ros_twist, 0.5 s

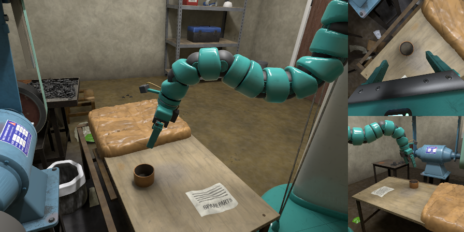R 291 -657 199, 12 -32 -94, -94 -35 0, 101. Camera 852 -350 598, -82 -35 -46, -41 91 5

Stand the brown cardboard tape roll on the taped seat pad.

twist: {linear: {x: 0.001, y: 0.001, z: -0.089}, angular: {x: 0.00, y: 0.00, z: 0.00}}
gripper: {position: 0.101}
